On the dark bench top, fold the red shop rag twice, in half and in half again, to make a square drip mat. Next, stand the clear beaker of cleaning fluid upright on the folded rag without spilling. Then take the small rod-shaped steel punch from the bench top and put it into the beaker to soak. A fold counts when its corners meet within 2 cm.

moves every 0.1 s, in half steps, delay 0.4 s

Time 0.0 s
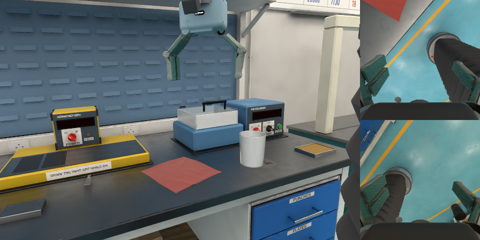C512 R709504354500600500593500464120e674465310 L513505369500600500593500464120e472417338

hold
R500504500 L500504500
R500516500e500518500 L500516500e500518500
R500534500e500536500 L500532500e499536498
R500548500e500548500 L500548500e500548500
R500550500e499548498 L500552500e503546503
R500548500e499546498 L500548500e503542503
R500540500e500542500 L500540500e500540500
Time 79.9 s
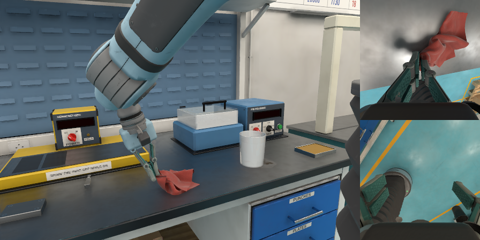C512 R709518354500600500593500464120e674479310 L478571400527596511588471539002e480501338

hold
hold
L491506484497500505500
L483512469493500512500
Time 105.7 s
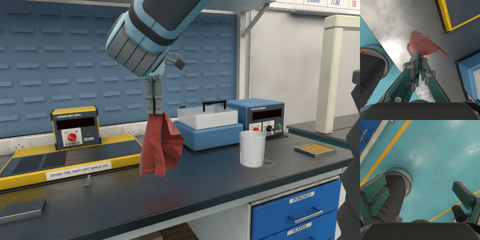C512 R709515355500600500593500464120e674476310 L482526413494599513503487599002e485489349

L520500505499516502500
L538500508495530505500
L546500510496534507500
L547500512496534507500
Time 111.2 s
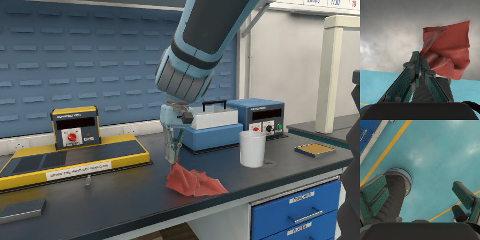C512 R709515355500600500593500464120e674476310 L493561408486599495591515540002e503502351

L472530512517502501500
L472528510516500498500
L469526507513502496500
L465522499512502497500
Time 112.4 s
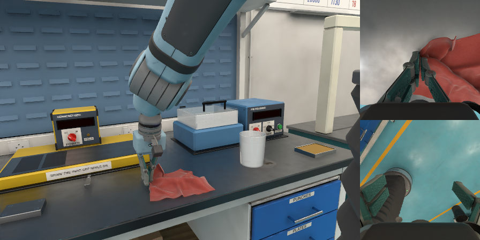C512 R709515355500600500593500464120e674476310 L473577409488598516591505541002e493503344

L499500496
L495500489499486496500
L493500481498472492500
L492500479497468490500
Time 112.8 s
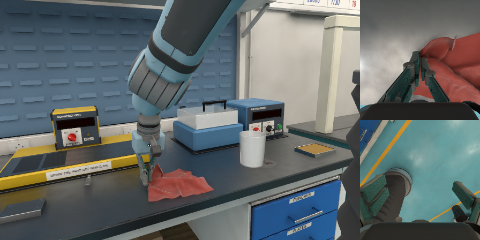C512 R709515355500600500593500464120e674476310 L473577409487598516591505541002e493503344

L494500479498468492500
L495502476498466492500
L496502478498466492500
L498500478499466490500
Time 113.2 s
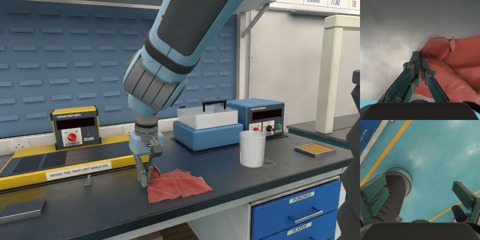C512 R709515355500600500593500464120e674476310 L472577407489598513585503553002e492503343

L500500479500468492500
L502500479500468492500
L505500480502466491500
L505502482502466493500
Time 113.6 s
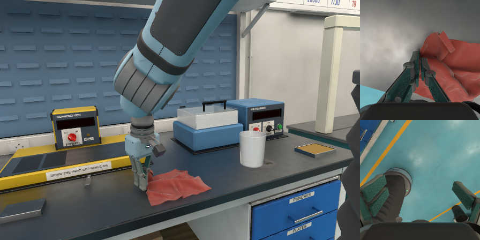C512 R709515355500600500593500464120e674476310 L471578402492599510568499573002e489504341

L505502482502466493500
L507500481504468493500
L509500481504468493500
L511502480505466495500
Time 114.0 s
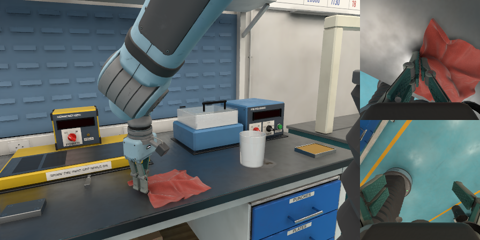C512 R709515355500600500593500464120e674476310 L471578398495599509547494588002e485504336

L512502482505466495500
L514502484505466495500
L514500484505466495500
L517500485505468496500
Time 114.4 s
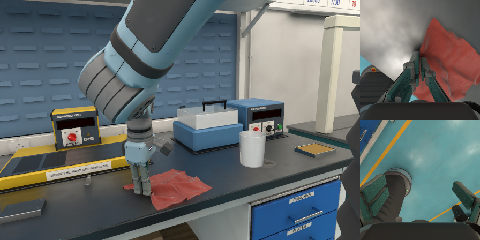C512 R709515354500600500593500464120e674476310 L473578394497599511524490597002e480505330

L517502487505468496500
L519502486505466496500
L519500484506466498500
L520502484506466498500
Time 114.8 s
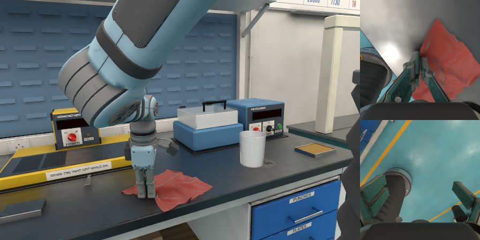C512 R709515355500600500593500464120e674476310 L476578390496599515498485599002e477505324

L523502485506468498500
L529502486508468500500
L529502486507470502500
L518502491505480503500
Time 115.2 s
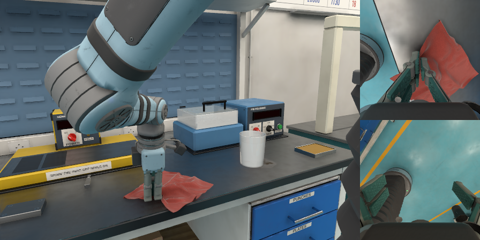C512 R709515355500600500593500464120e674476310 L480578387493598518472481594002e475505320

hold
hold
L500500500
hold
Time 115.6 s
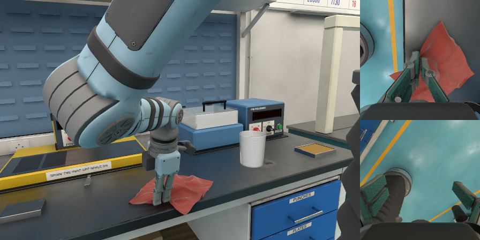C512 R709515354500600500593500464120e674476310 L486579384488597521452476584002e477508316

L500500500499502498500
L496500499496514499500
L493498498494528500500
L492498500494534500500
L492500500493534498500
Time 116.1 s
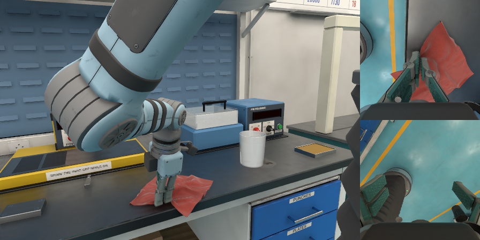C512 R709515355500600500593500464120e674476310 L486579384487597521451475583002e477509315

L491500498491534498500
L491500498492534500500
L491500498494534500500
L491498498494536500500
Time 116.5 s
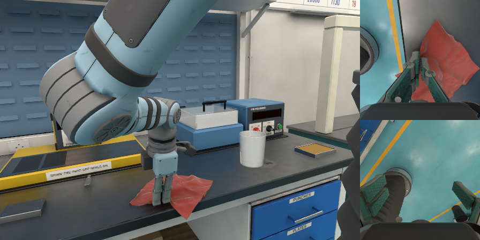C512 R709515354500600500593500464120e674476310 L485579384491598520466479592002e475507316

L491498498491536498500
L491500498491534498500
L491500498494534500500
L493500498494532500514
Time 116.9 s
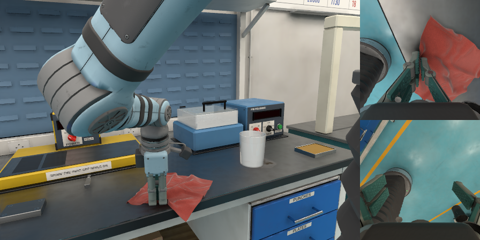C512 R709515355500600500593500464120e674476310 L483579383497599515491484598002e474505318

L494500493496520499500
L495500489498508501500
L496500485
L495502481
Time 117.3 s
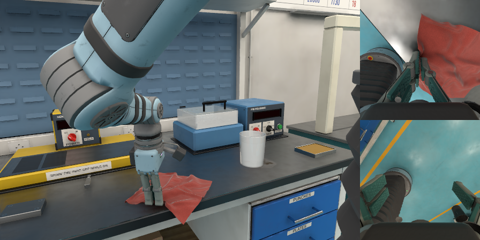C512 R709515355500600500593500464120e674476310 L481579383501599510517490598002e474504320

L494502477
L493498475
L495482481
L497464488500500500509
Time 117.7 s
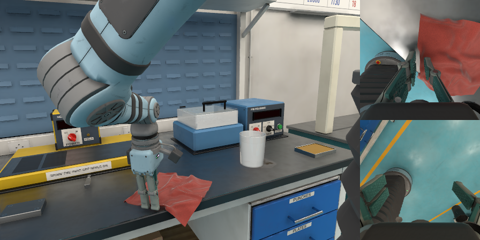C512 R709515355500600500593500464120e674476310 L480579381502600508527492596016e473503320

L496444495
L500432500498502499511
L504434505498512499500
L505444511498524501500
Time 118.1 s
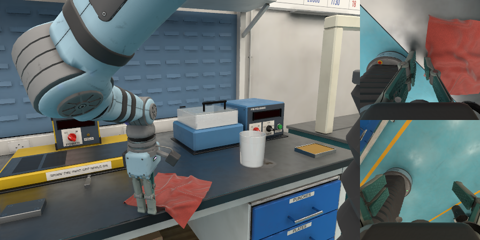C512 R709515355500600500593500464120e674476310 L479578376502600508527492596016e468499316

L506452515496532501500
L505456517496536501505
L505460519498538501500
L506460521498538501500
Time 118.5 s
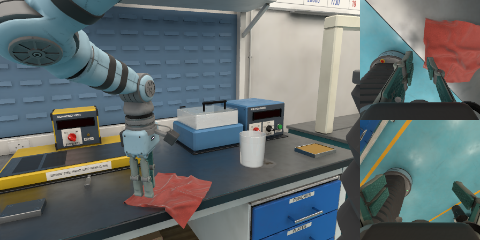C512 R709515354500600500593500464120e674476310 L479565376502600508530491595028e461483319

L508462521498536501500
L508464523498536501504
L509464525499536502500
L509468526501536502500
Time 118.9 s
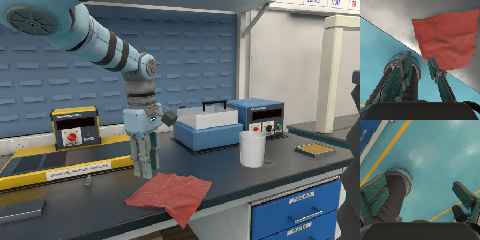C512 R709515355500600500593500464120e674476310 L480555380502600506554494584033e460476323

L509470526501538502500
L509470526499538502503
L509474526499536502500
L509478526499536502500
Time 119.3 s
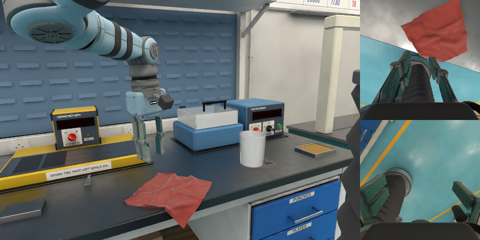C512 R709515354500600500593500464120e674476310 L482546385503600504575495566037e462479326

L509482525501536502500
L511484524501536502500
L511488524499536502500
L508490523499538504500
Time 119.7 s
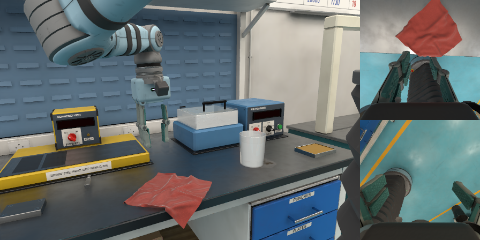C512 R709515354500600500593500464120e674476310 L484540390503600502591497542040e467486331

L508496521501538504500
L507502517501536502500
L506510515499534502500
L506514515501530502500
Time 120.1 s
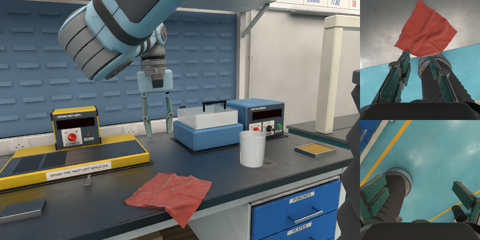C512 R709515354500600500593500464120e674476310 L486536395502600501599498516040e474491337

L505510509501518502500
hold
hold
hold
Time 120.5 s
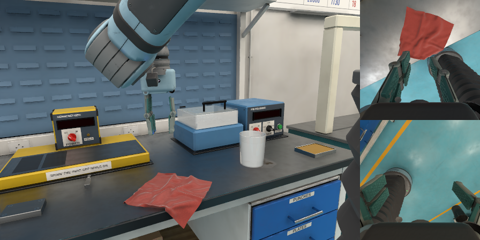C512 R709515355500600500593500464120e674476310 L487537399501600499599499488040e480494342

R499504498 L500504500
R500516500e500516500 L500516500e499516498
R500532500e500532500 L500532500e498534499
R500548500e500548500 L500548500e499548498
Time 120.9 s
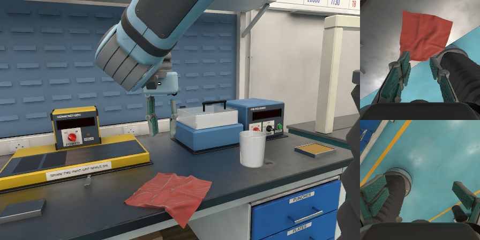C512 R709515355500600500593500464120e674476310 L488538401500600499598500480040e482495343

R500554500e499550498 L500554500e499550498
R500548500e500546500 L500548500e499546498
R500540500e500542500 L500540500e500542500
R499542498e500544500 L500542500e500542500
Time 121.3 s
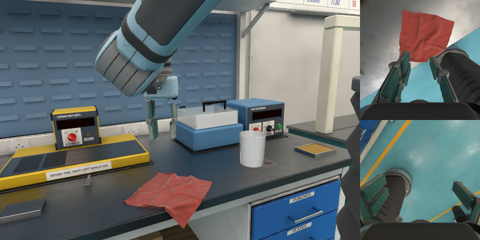C512 R709519354500600500593500464120e674480310 L488542400500600500598500480040e482498343

R500534500e500538500 L500534500e498538501
R500522500e501528502 L500520500e496530501
hold
hold
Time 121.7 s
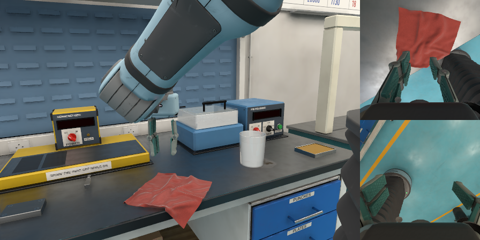C512 R709530355500600500593500464120e674491310 L488553401500600499598500481040e482509342

hold
hold
hold
R500504500 L500506500
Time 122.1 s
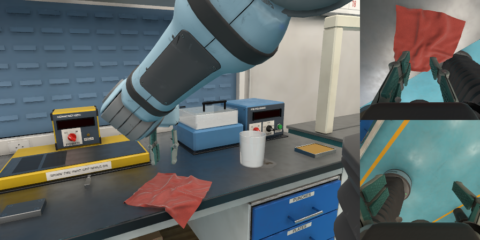C512 R709535355500600500593500464120e674497310 L488558401500600500598500480040e482515343

R500514500e500514500 L500516500e499516498
R500526500e500526500 L500526500e498528499
R500528500e500530500 L500526500e498530499
R500516500e500518500 L500516500e498518501
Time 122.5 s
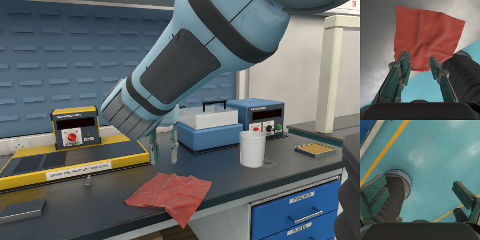C512 R709535354500600500593500464120e674496310 L488558401500600500598500481040e482515343

hold
hold
hold
hold
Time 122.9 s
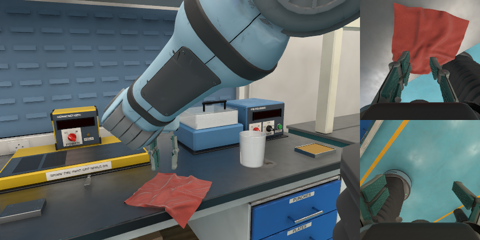C512 R709540354500600500593500464120e674501310 L488563401500600500598500481040e482519343

L502504501500502500513
L510518512500510500500
L517534522500518500525
L522542525500522500500
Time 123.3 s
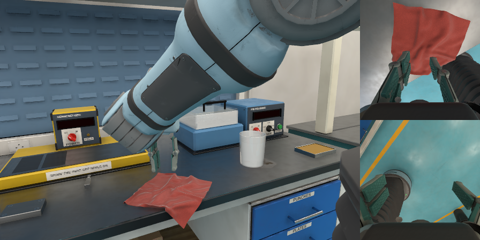C512 R709540354500600500593500464120e674502310 L488563401500600500598500481040e482520343

L521544523502522501500
L513542515502514501500
L505540505
L502534499
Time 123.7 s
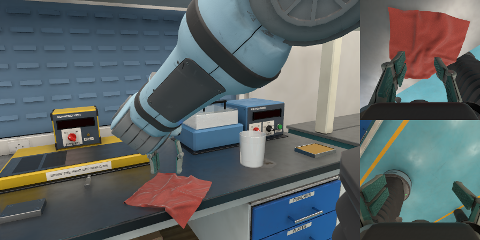C512 R709540354500600500593500464120e674502310 L490567403501600499597499474065e486522345

L499526498
L500518500
L500514500502500501512
L500508500
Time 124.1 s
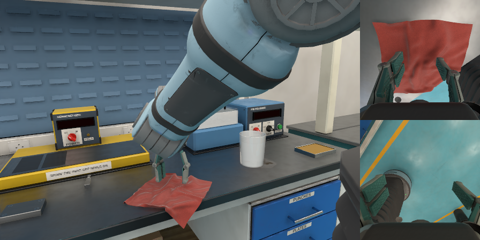C512 R709540355500600500593500464120e674502310 L493577406501600499593499464065e492525347

L500508500500500500521
L500508500
L500508500500500500516
L500508500
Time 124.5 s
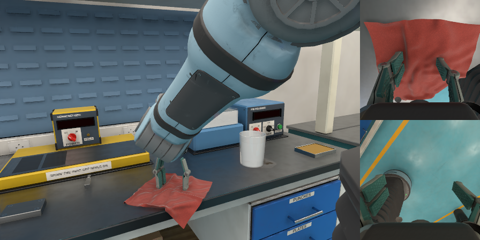C512 R709540354500600500593500464120e674502310 L493581406500600500593500464068e493526346

L500508500500500500517
L500510500
L500510500
L500504500
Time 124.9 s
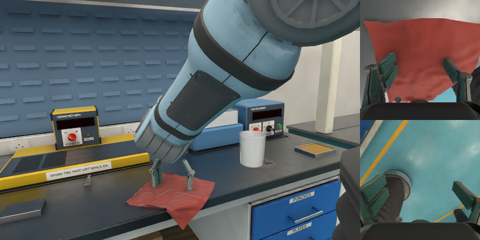C512 R709540354500600500593500464120e674502310 L493582406500600500593500464097e494527346

L498504501500498500500
L490504503500490500500
L481504505500480500500
L475504507500476500500
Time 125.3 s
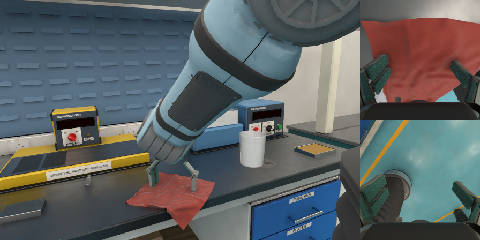C512 R709540354500600500593500464120e674502310 L493584406500600500593500464114e494527346

L475504507500476500497
L475504507500474500509
L477504506500474500500
L475506507500476500500
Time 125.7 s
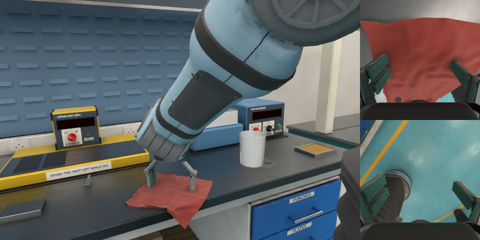C512 R709540354500600500593500464120e674502310 L491584407500600500596500471114e494526347

L475506507500476500500
L475504507500474500500
L476504505500476500500
L474504505500476500500
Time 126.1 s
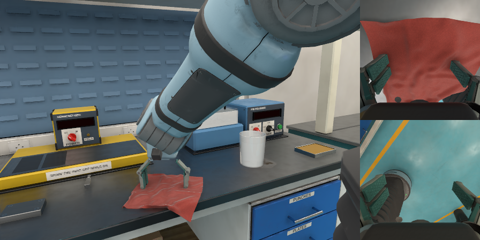C512 R709540354500600500593500464120e674502310 L486584408500600500599500490114e494523349

L476504505500476500500
L476504505501474502500
L478504504501474502500
L484504502500476500500
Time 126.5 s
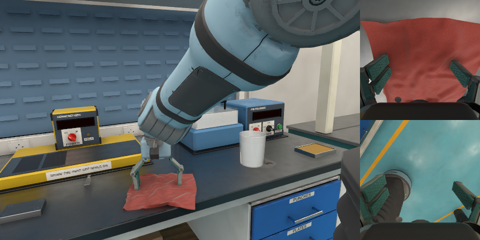C512 R709540354500600500593500464120e674502310 L481584410500600500600500508114e494520352

L489504499500476500500
hold
L498502499500496500500
L499490498
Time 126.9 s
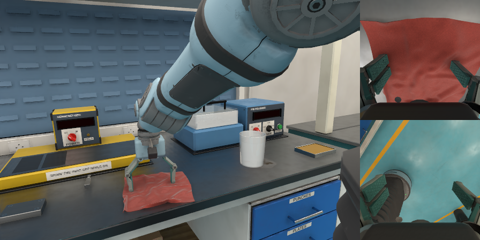C512 R709540354500600500593500464120e674502310 L476584411500600500596500526114e494516355

L500474500
L500454500
L497438497500500500460
L481436484499500498460
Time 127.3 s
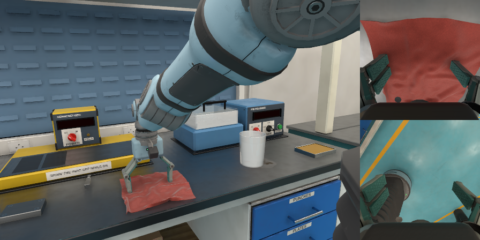C512 R709540354500600500593500464120e674502310 L475584411500600500593500536114e494515355

L462440469499500496460
L446456455501500496460
L435476445501500496460
L439500451499500496464
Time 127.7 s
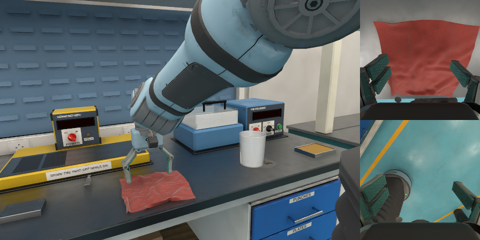C512 R709540355500600500593500464120e674502310 L474575411499600500593501537112e490516352

L451516460499500496500
L473514476
L492504492
hold
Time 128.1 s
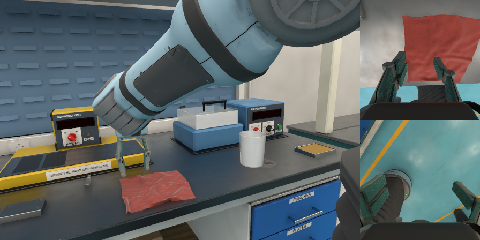C512 R709540354500600500593500464120e674502310 L464566402501600502593499537047e476512342

hold
L505528503500504500500
L508554506500506500500
R500500500 L506550507500504500500
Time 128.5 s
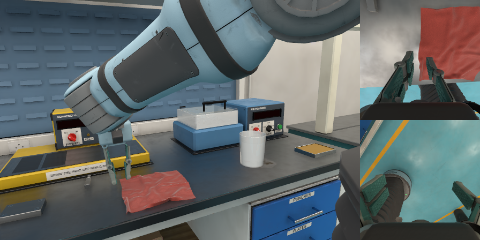C512 R709540354500600500593500464120e674502310 L457568397503600502593497537026e471510338

L503534503
L500524500
L500518500
L500510500
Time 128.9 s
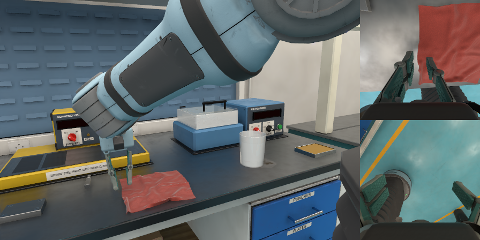C512 R709540354500600500593500464120e674502310 L458574397503600501594497534026e474513339

L500506500500500500493
L502504501
L502504501500500500491
L502506501
